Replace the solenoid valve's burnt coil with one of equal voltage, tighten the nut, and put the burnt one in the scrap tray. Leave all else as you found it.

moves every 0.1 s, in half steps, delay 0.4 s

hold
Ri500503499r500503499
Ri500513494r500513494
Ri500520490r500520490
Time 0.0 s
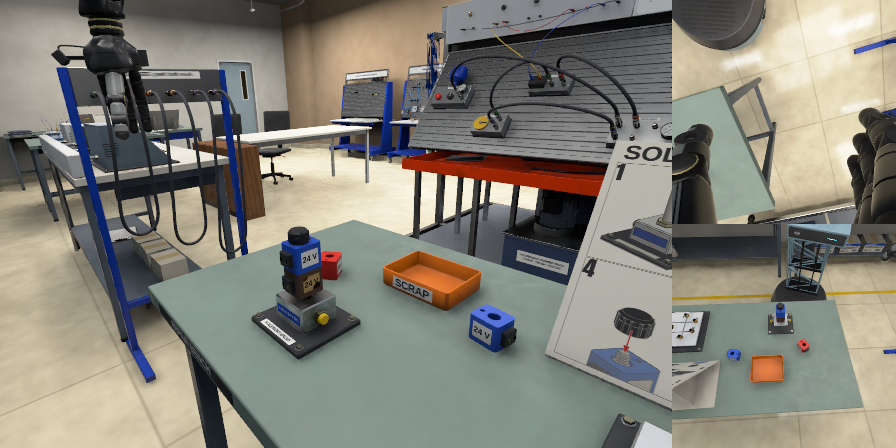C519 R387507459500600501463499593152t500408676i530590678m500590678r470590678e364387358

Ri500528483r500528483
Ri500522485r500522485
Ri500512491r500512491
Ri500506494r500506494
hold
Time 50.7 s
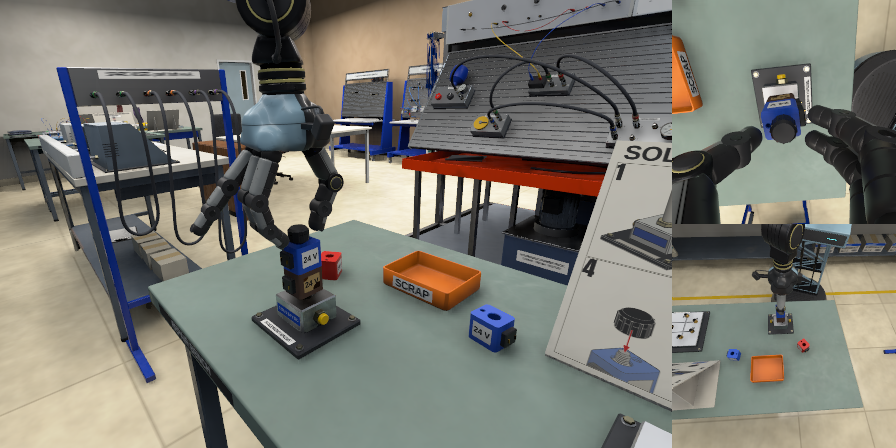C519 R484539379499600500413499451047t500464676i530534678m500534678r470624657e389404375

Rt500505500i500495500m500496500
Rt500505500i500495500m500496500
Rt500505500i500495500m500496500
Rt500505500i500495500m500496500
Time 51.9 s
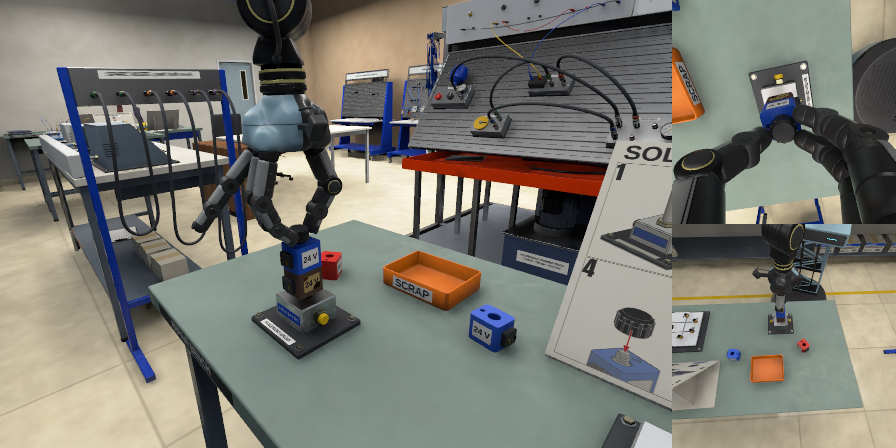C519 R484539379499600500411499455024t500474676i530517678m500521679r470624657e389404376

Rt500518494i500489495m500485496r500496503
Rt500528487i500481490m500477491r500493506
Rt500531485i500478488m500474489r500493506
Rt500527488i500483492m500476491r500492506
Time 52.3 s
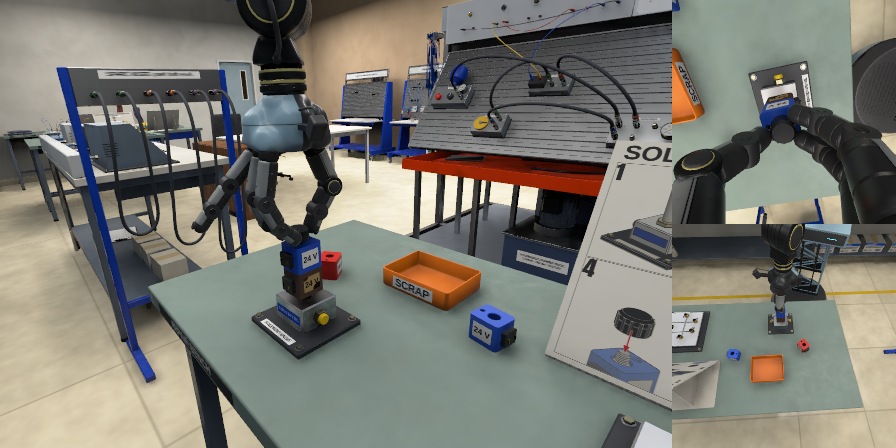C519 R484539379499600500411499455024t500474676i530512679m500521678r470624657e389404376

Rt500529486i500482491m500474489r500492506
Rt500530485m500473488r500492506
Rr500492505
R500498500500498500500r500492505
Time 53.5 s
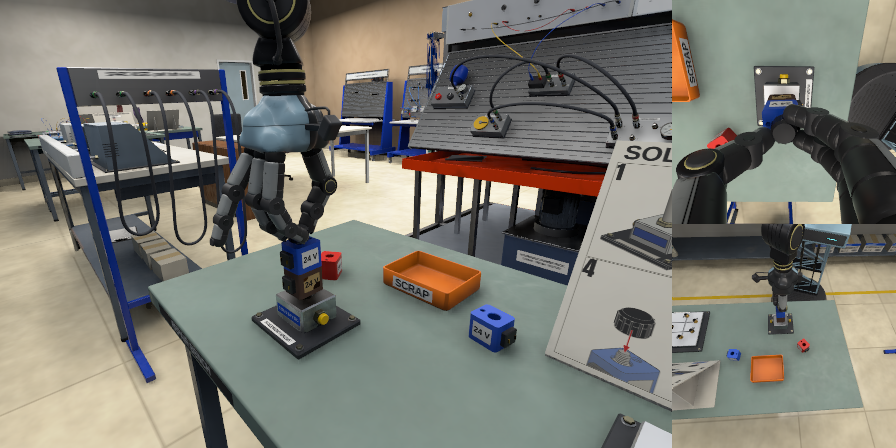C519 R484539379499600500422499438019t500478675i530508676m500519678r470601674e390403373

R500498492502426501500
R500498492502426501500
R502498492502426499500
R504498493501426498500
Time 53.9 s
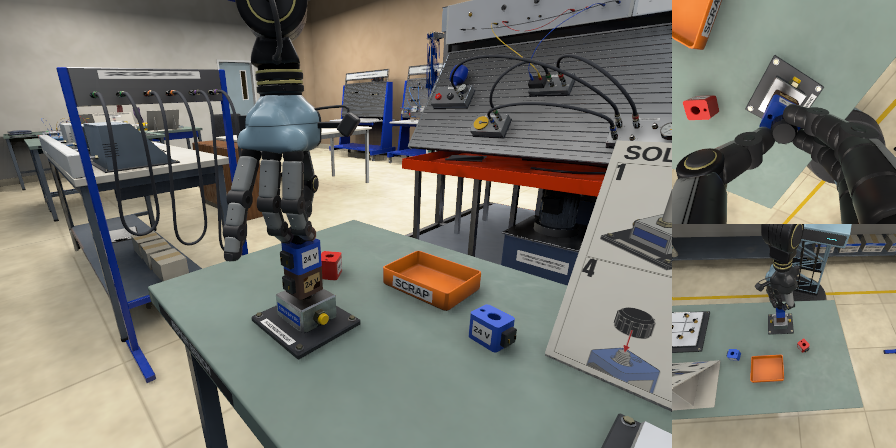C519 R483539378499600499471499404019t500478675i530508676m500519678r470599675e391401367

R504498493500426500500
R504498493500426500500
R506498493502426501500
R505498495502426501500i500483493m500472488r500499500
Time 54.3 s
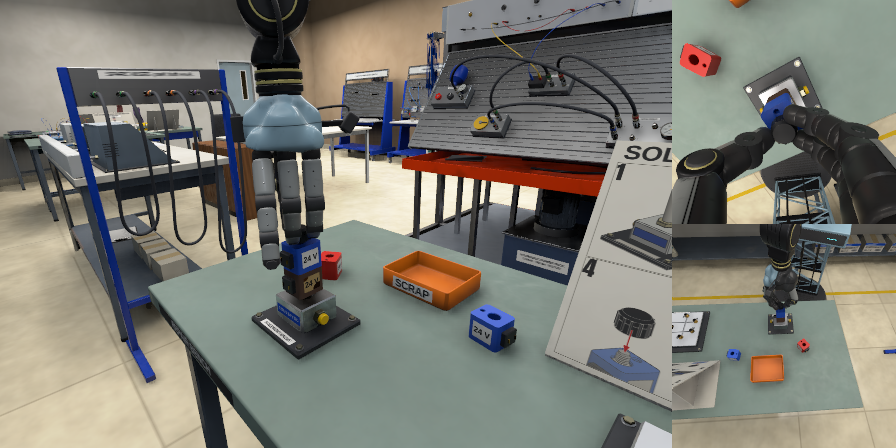C519 R483539377500600499525499403019t500478675i530508676m500519678r470599675e393399360

R507498496502426501500
R507498496500426500500
R507498496500426500500i500483492r500497501
R509498498500426500500
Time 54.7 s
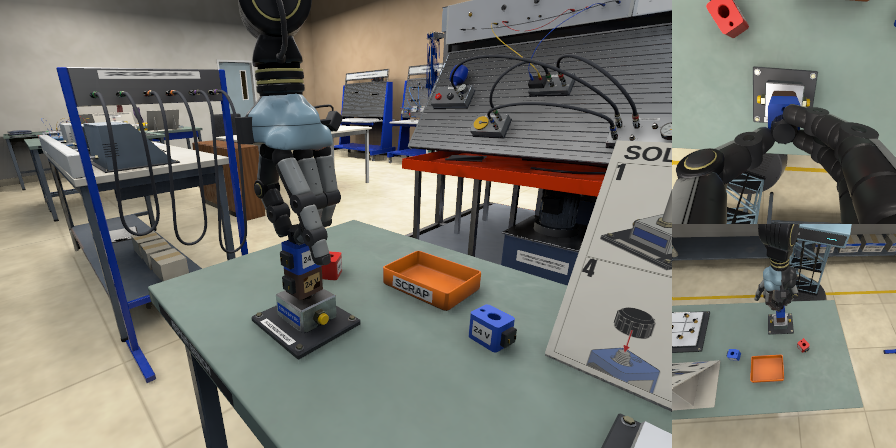C519 R484539376500600499572499431019t500478675i530508676m500519678r470599675e396398354

R508498500502426501500
R506498502501426502500
R506498502499426502500
R505498503500426500500
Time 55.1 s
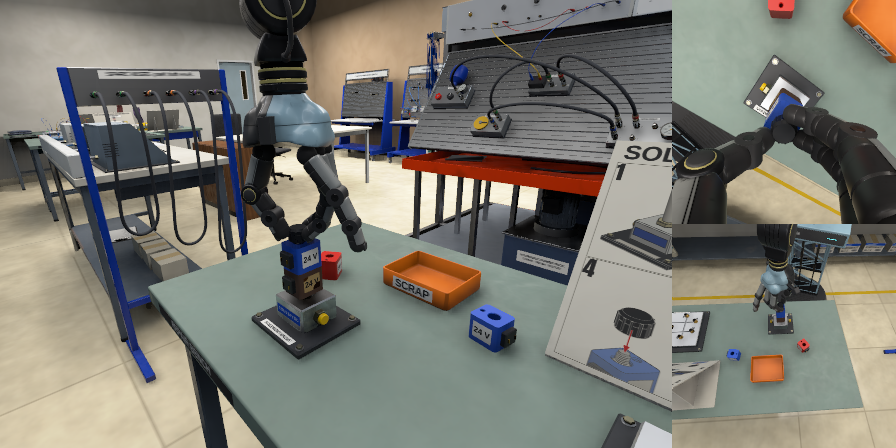C519 R485539375501600499598499478019t500478675i530508677m500519678r470596676e398398349

R505498503500426500500
R505498505500426500500
R505498505499426502500
R505498505499426502500
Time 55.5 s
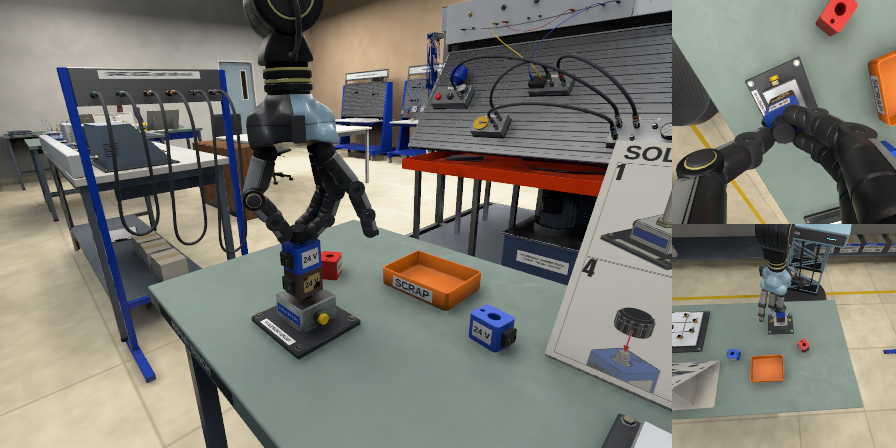C519 R486539375501600500595499532019t500478675i530508677m500519678r470595676e401398343

R502498507500426500500
R502496507500426500500
R502496507500426500500
R500498506499426502500
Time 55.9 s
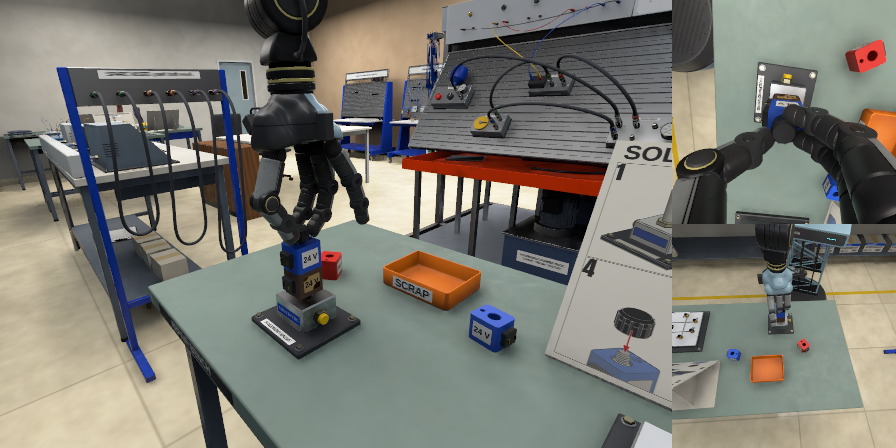C519 R487539376501600500564499577019t500478675i530508677m500519678r470595676e403399339

R498498506500426500500
R498498508500426500500
R497498505500426500500
R497498505500426500500
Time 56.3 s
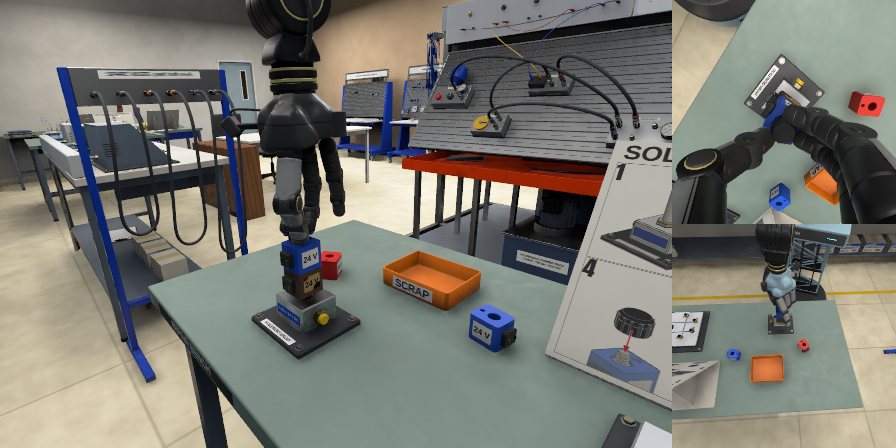C519 R487539377501600501515499599019t500478675i530508677m500520678r470595676e406399334

R495498505498426499500
R495498505498426499500
R495498503500428500500
R496498501500428500500i500484492m500471487
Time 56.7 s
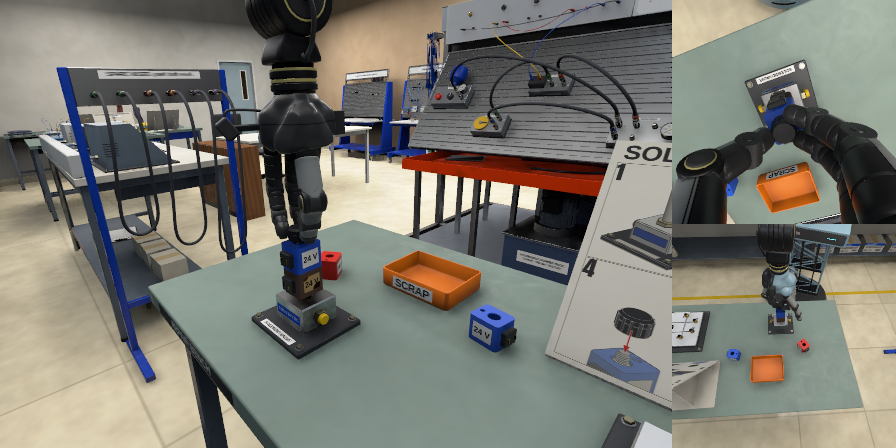C519 R487539378500600501461499592019t500478675i530508677m500520678r470595676e409400329

R494498500500426500500
R494498500500426500500
R494498498500426500500
R492498498501426498500
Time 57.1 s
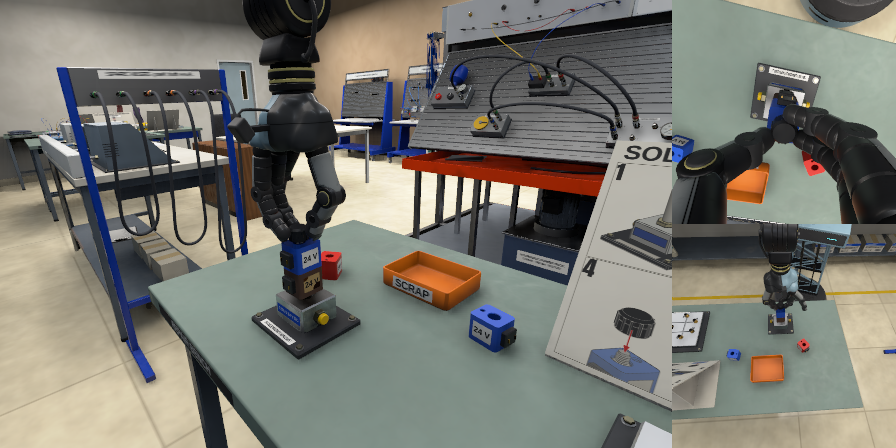C519 R487539379499600501419499559019t500478675i530508677m500520678r470595676e411402324

R493498496501426498500
R493498496500428500500e512512464
R495498497500440500500
R497498497500456500500
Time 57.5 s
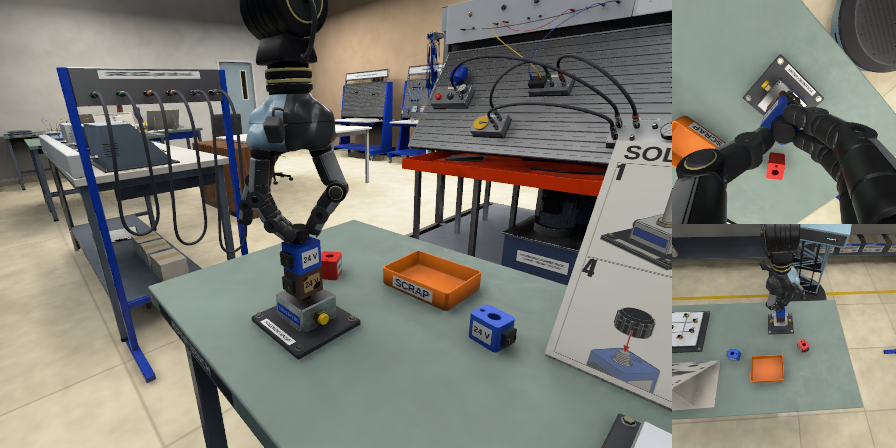C519 R486539379499600500400499508019t500478675i530508677m500520678r470595676e413403318

R499498498500476500500
R499498498
R499498498501500498500
hold
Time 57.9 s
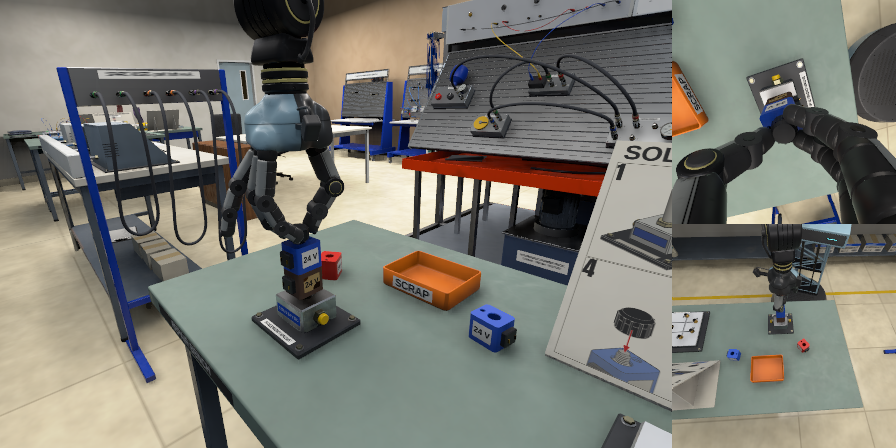C519 R485539379499600500408499462019t500478675i530508677m500519678r470595676e416406311

hold
R501496498
hold
R498494499
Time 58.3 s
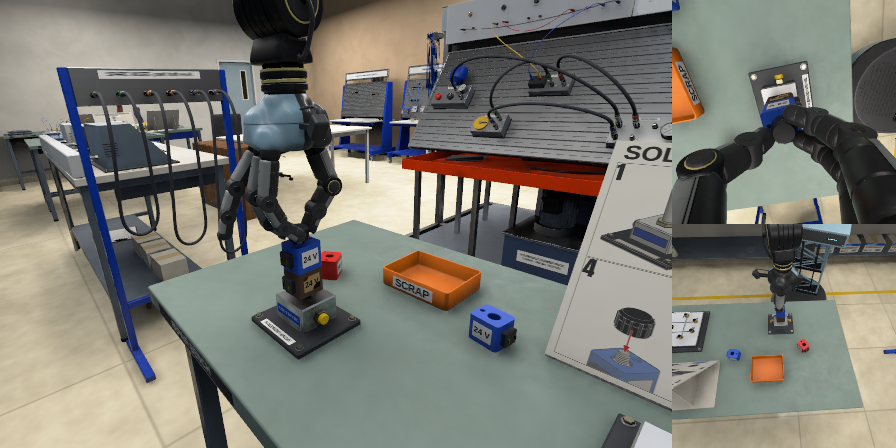C519 R484539379499600500411499455019t500478675i530508677m500519678r470595676e416406310

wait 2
R500496500t500516494i500492496m500485494
R500498500t500501500i500499500m500499500
Rt500499500i500501500m500501500
hold
R500500500500500500500t500500499i500500499
Rt500500499i500501499m500500499
Rt500496500i500505500m500504500r500502499
Rt500490500i500515501m500509500r500515492
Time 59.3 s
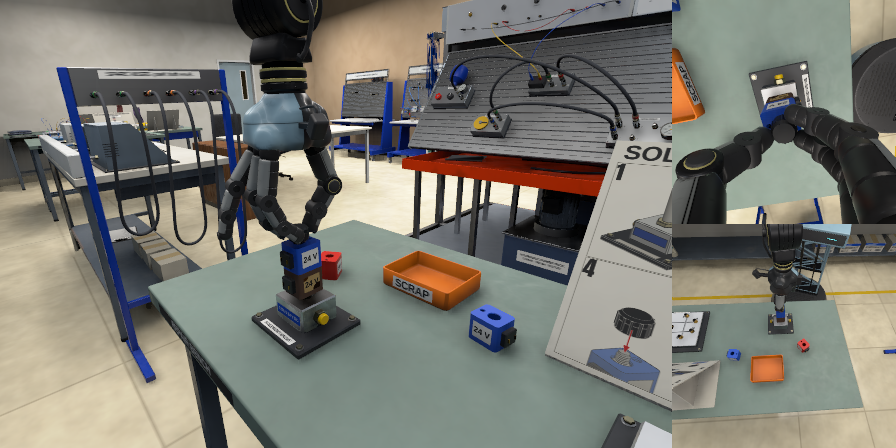C519 R484539379499600500411499455022t500476676i530509677m500521678r470595676e416406310

Rt500485500i500525501m500513500r500520489
Ri500527500m500511500r500520488
Rt500493500i500514500m500506500r500516489
Rt500499500i500504500m500501500r500510492
Ri500498501r500506494
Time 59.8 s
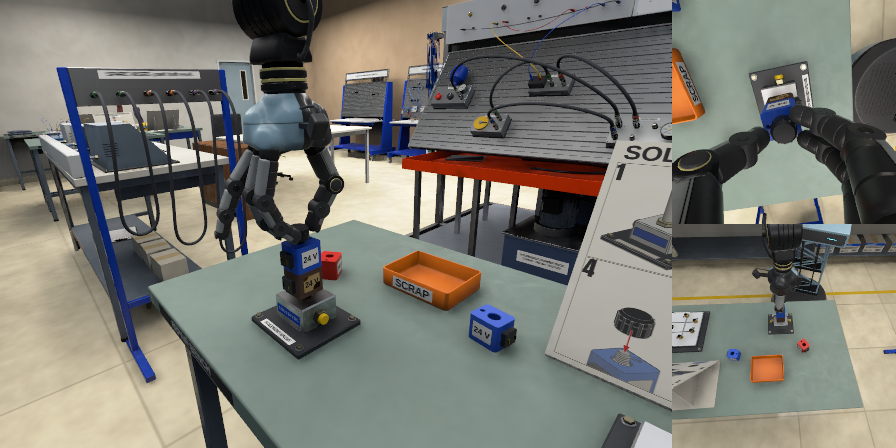C519 R484539379499600500411499455034t500470676i530518677m500527678r470603672e416406310

Rt500503501r500504496
Rt500502500
R501500498500504500500
R500500500500520500500
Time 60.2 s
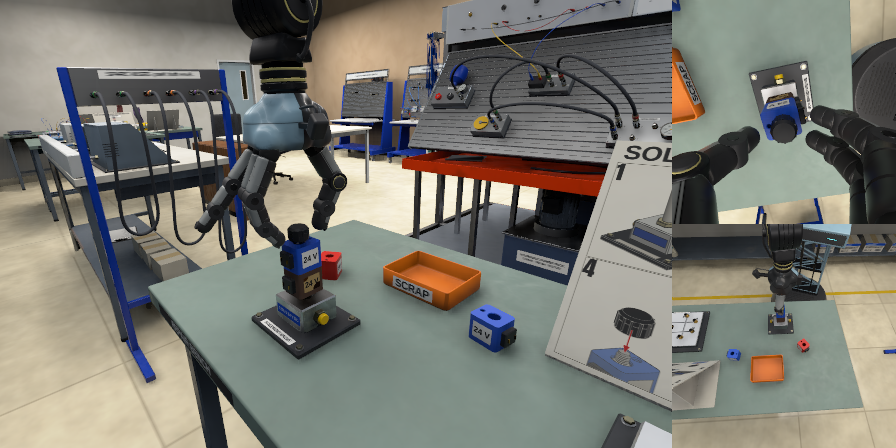C519 R484539379499600500411499455051t500461675i530536678m500535678r470621660e416406310

R502500501500542500500
R505498503500570500500r500505496
R508500502500590500500
R508500500500598500500
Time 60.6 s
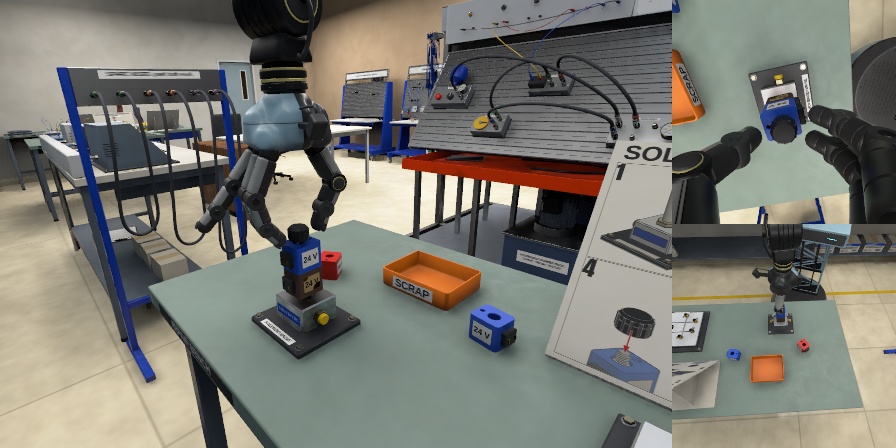C519 R485539379499600500410499457048t500463676i530535678m500535678r470621660e416406310

R507500498500600500500r500501499
R507498498500600500500
R507498498500600500500
R505498495498600499500
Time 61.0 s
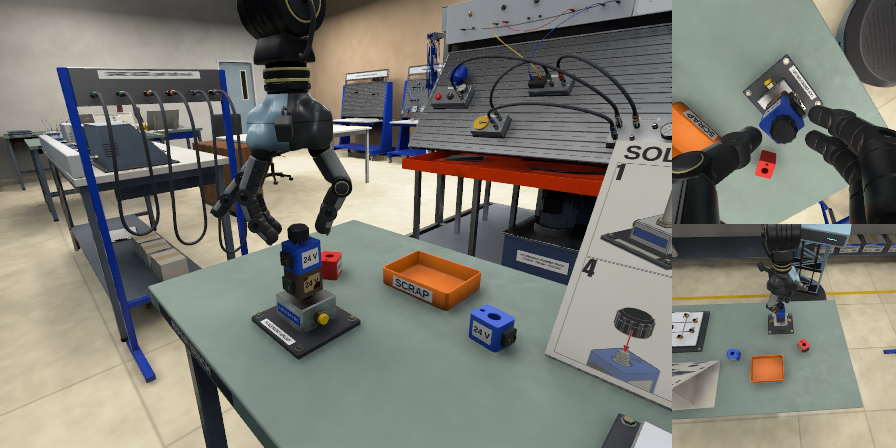C519 R485539379499600500400499501048t500463676i530535678m500535678r470624658e414404316

R504500493498600499500
R504500493500600500500
R502500492500600500500
R500498492500598500500
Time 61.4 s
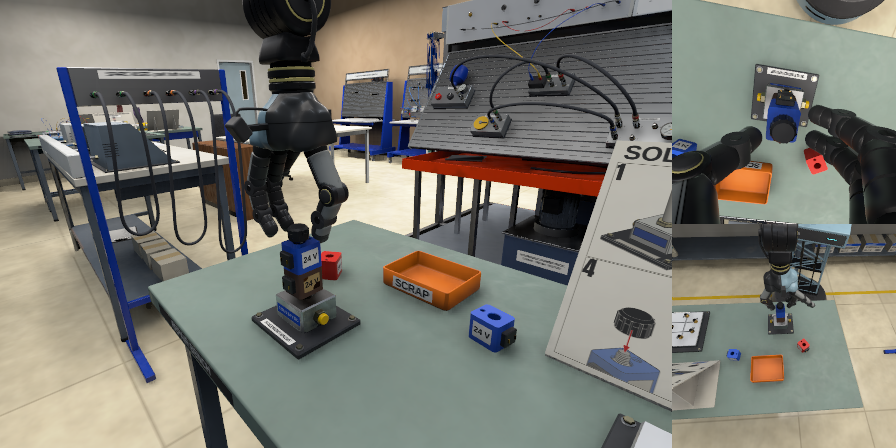C519 R487538378499600501433499574048t500463676i530535678m500535678r470625657e411402324

R498500493500596500500
R498500493500596500500
R498502493500596500500
R496500493498596499500
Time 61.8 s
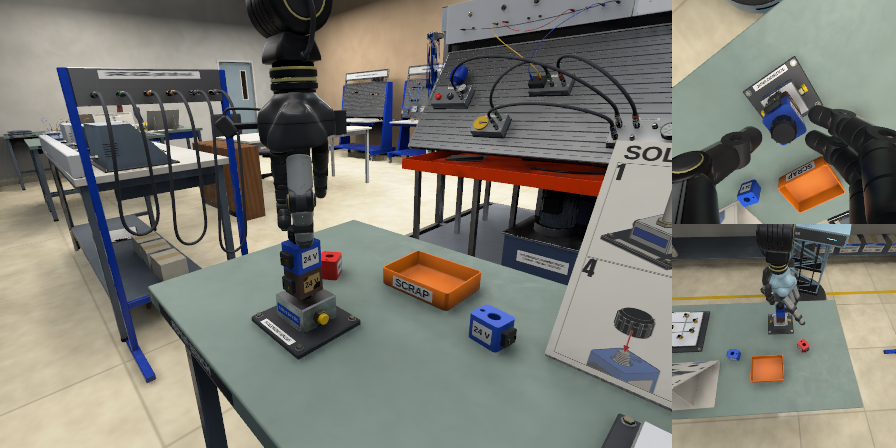C519 R487539377500600501501499600048t500463676i530535678m500534678r470625657e408400331

R493500494498596499500
R493498496500594500500
R493498496500594500500
R493498496500596500500
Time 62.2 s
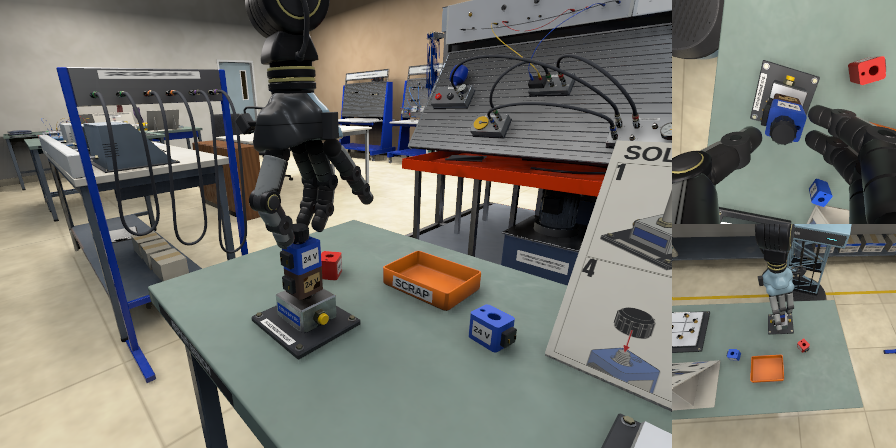C519 R487539376501600501565499576048t500463676i530535678m500534678r470625657e404399337

R492500500500596500500
R492500500500596500500
R494500500500594500500
R493500502500594500500
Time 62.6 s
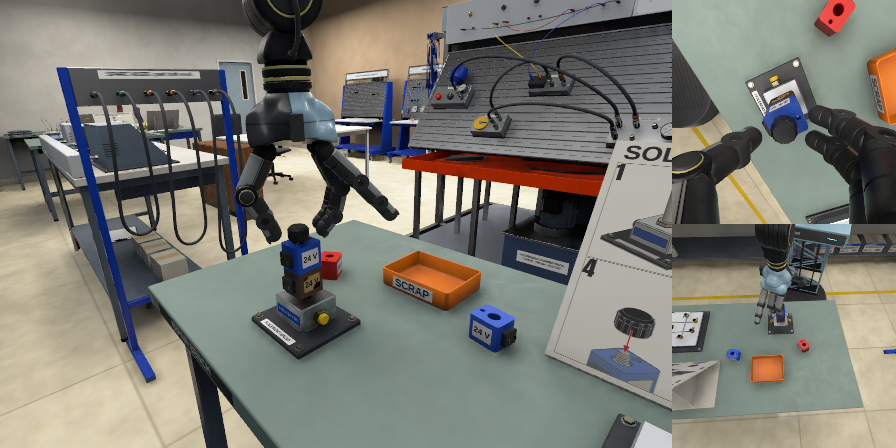C519 R485538375501600500599499515048t500463676i530535678m500534678r470625657e401398343

R493502504500596500500
R494502507500596500500
R496500507500594500500
R496500507499594502500
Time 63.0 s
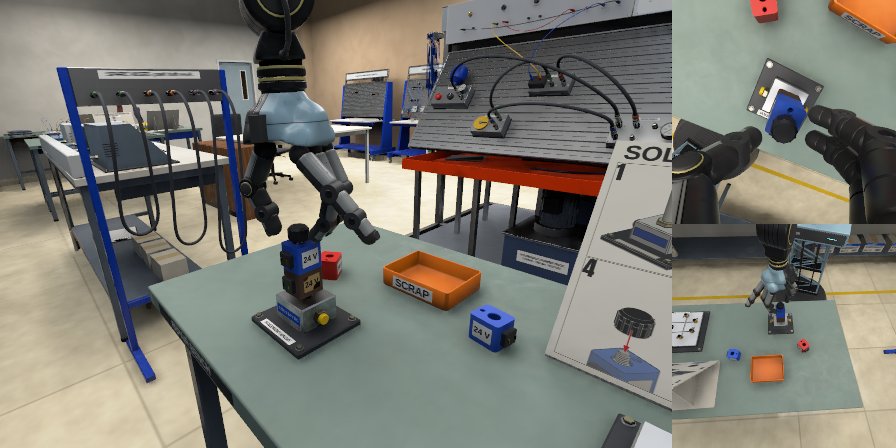C519 R484538375501600500585499448048t500463676i530535678m500535678r470625657e397397349

R498500508499596502500
R500500508498596499500
R502500509498596499500
R502502507500594500500
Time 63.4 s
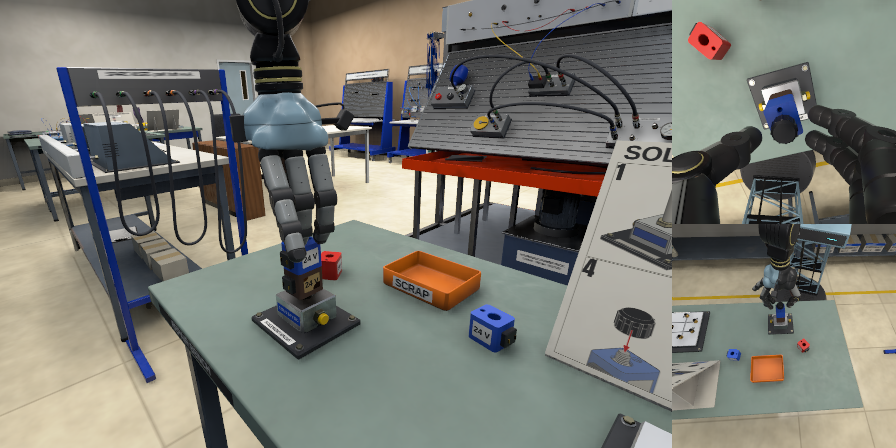C519 R483539377500600500531500405048t500463676i530535678m500534678r470625657e394398357

R505502505500594500500
R505500505500594500500
R503498505498580499500
R503498503498558499500t500501500i500498500m500498500
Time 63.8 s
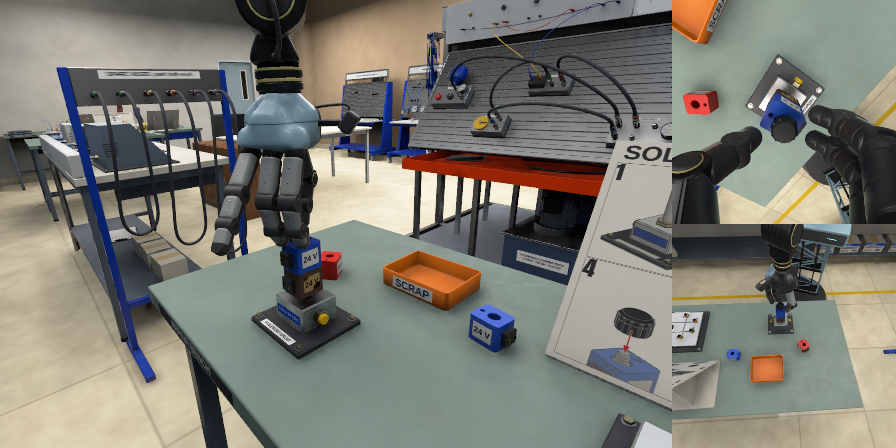C519 R483539378499600499462499408048t500463676i530535678m500534678r470625657e391400365

R502500501500532500500t500504500i500494500m500495500
Rm500495500
Rt500504500i500494500m500495500
R500498500t500504500i500494500m500495500
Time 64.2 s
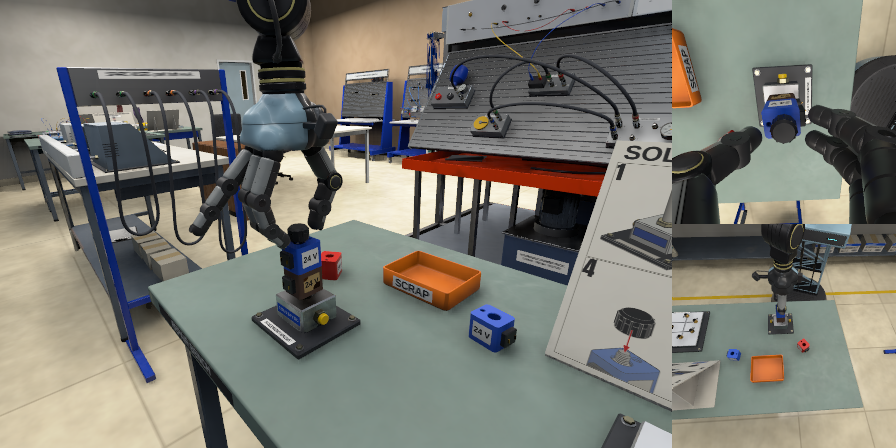C519 R484539379499600500415499447048t500463676i530535678m500534678r470625657e389403373

Rt500504500i500494500m500495500
Rt500504500i500494500m500495500
Rt500504500i500494500m500495500
Rt500504501i500494500m500495500
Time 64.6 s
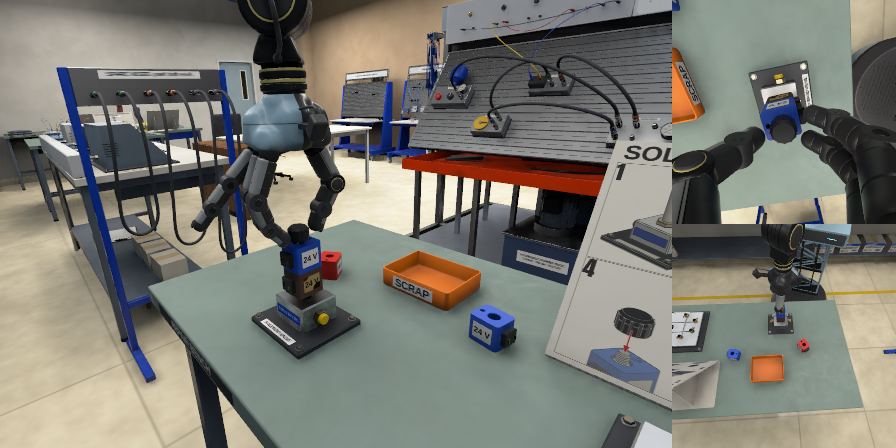C519 R484539379499600500411499455040t500467676i530529678m500530678r470625657e389404375

Rt500504501i500494500m500495500
Rt500504500i500494500m500495500
Rt500506500i500494500m500499500
Rt500506500i500494500
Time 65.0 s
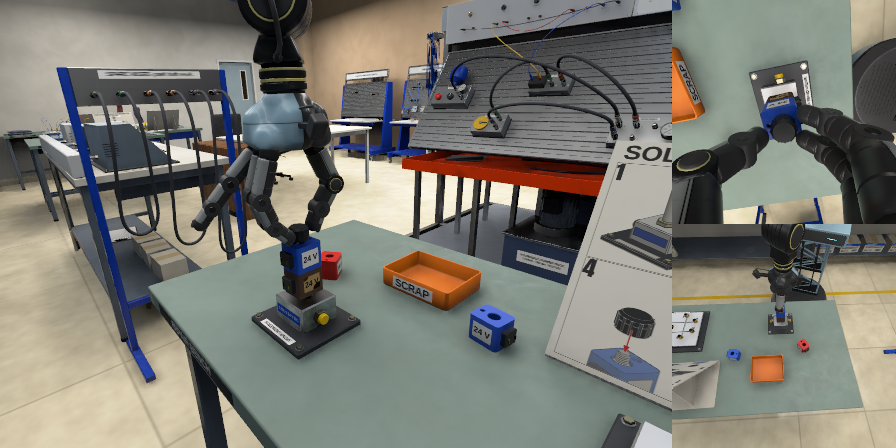C519 R484539379499600500411499455030t500471675i530522678m500524678r470625657e389404375

Rt500501500i500494500
Rt500505498i500495498m500494498r500499501
Rt500517492i500487493m500484494r500495504
Rt500524489i500483491m500480492r500493506
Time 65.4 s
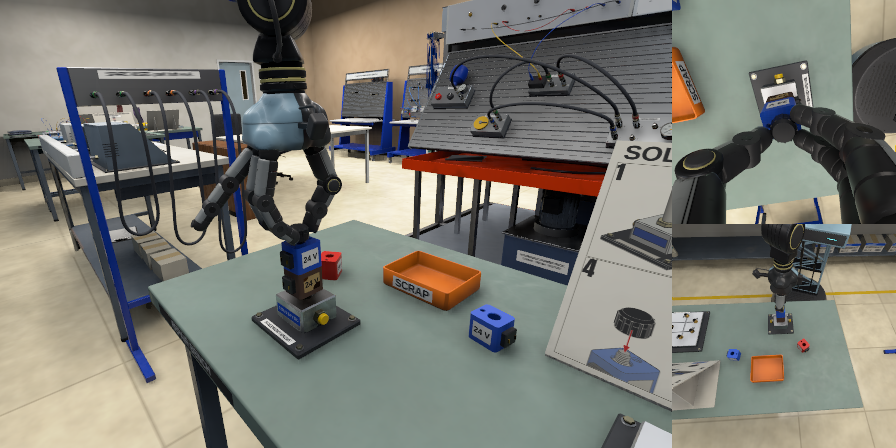C519 R484539379499600500411499455023t500475676i530515679m500521679r470625657e389404375

Rt500523490r500493506
Ri500485494m500481493r500492506
Ri500486494r500492506
Rr500492506
Rr500492505
